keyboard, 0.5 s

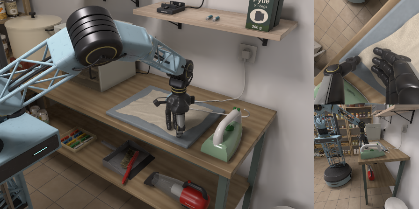R 88 729 1057, 1 100 1, -15 -1 99, 32, tips 0 -29 176, 30 26 178, 0 26 178, -30 25 178. Camera 1631, 0 50 87, 100 0 0

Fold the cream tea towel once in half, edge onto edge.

> a1 w6 x15 thumb 0 5 0 index 0 -6 0 middle 0 -6 0 ring 0 -6 0
